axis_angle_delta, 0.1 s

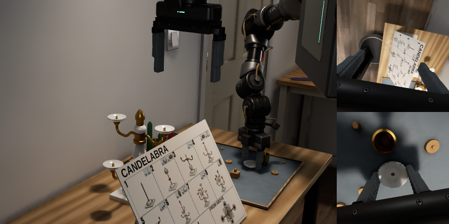R 195 -412 824, 0 0 -100, -65 76 0, 54. L 419 294 1308, 0 0 -100, 87 -50 0, 110. Camera 399 1167 1507, 5 -95 -31, -100 -7 3

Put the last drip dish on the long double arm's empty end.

right position: 0.0 0.0 2.0; gripper: 4.3
